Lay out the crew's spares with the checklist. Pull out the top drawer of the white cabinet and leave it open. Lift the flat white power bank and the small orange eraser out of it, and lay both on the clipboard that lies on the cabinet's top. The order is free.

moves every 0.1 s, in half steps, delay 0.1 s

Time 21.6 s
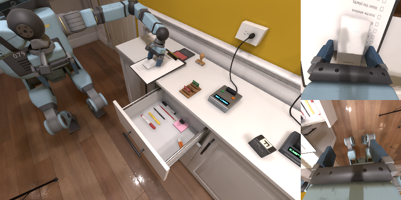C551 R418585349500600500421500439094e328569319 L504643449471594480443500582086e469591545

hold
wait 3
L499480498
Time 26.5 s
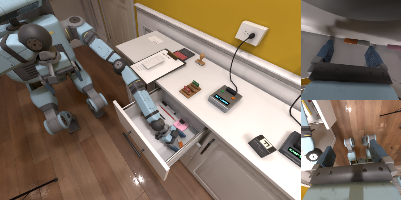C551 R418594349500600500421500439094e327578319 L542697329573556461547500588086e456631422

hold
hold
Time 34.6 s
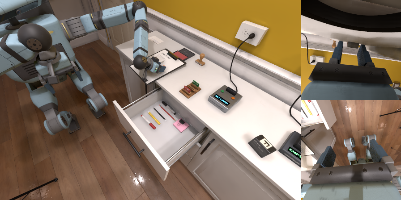C551 R418594349500600500421500439094e327577319 L517641434569555547443500582042e482584507

L499446496499500504500e495480510
L494432494496500508500e493476511
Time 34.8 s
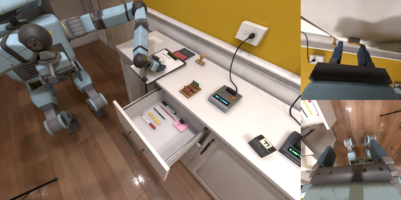C551 R418594349500600500421500439094e327577319 L517638433569555547444500583042e482583508

L489424485490500514500e493476511
L486424477485500520500e494478506
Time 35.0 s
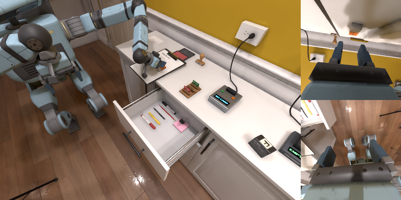C551 R418594349500600500421500439094e327577319 L517630433567558546444500583042e481580509

L489430474484500522500e494478500
L492438475486500522500
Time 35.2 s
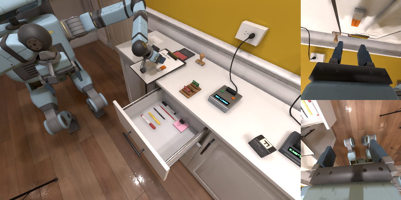C551 R418594349500600500421500439094e327577319 L515622430563565543444500583042e480578510

L494454483491500516500
L494470489492500509500
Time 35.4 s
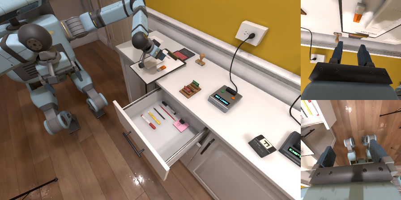C551 R418594349500600500421500439094e328578319 L514615427557573539444500583042e480576509

L498486494
L499496498501500502500
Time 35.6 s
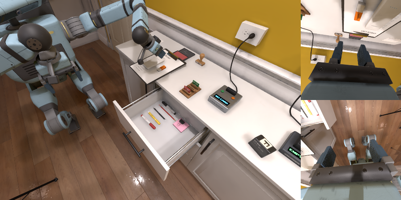C551 R418594349500600500421500439094e328578319 L513611426554576537444500583042e479575509

hold
hold
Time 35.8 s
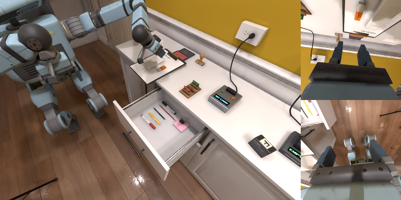C551 R418594349500600500421500439094e328578319 L513611426553576537444500583042e479575509

hold
hold
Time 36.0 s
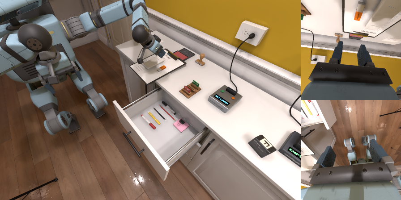C551 R418594349500600500421500439094e328578319 L513611426553576537444500583042e479575509

hold
hold
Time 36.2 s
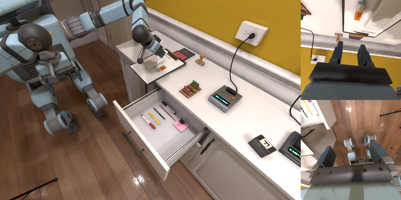C551 R418594349500600500421500439094e328578319 L513611426553576537444500583042e479575509

hold
hold
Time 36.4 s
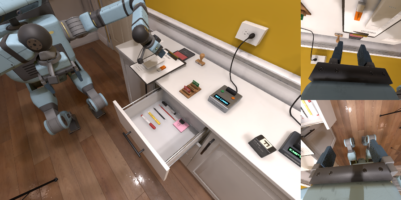C551 R418594349500600500421500439094e328578319 L513611426553576537444500583042e479575509

hold
hold
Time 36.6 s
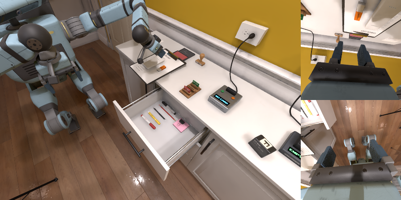C551 R418594349500600500421500439094e328578319 L513611426553576537444500583042e479575509

done
